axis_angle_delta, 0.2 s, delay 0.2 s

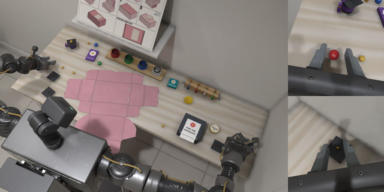R 486 -768 844, 53 -51 -67, -69 -72 0, 31. L 563 446 817, 76 -12 -64, -16 -99 0, 40. Camera -146 -412 2138, 46 16 -87, 38 -93 3

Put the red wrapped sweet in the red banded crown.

right position: 0.0 0.0 0.0
left position: 0.3 -0.1 -0.7
